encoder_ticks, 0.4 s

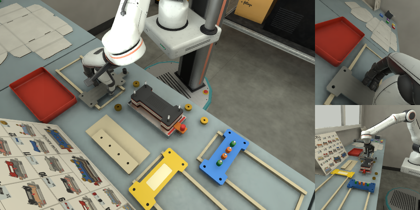R joints -42 31 90 -64 97 98, 549 262 24, -2 -4 -100, 29 -96 4, 48, tips 21 32 176, 33 101 178, 8 102 178, -14 60 80, -31 60 73. Torso joints 428. Base. Camera 632 753 561, -32 -48 -82, -85 53 2
1569,2400,3077,1320,3156,3158,48,21,32,176,33,101,178,8,102,178,-14,60,80,-31,60,73,428,0,0,2048

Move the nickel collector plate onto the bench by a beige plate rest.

1568,2402,3077,1319,3155,3159,48,21,31,176,33,102,178,9,102,178,-14,61,79,-31,60,73,428,0,0,2048
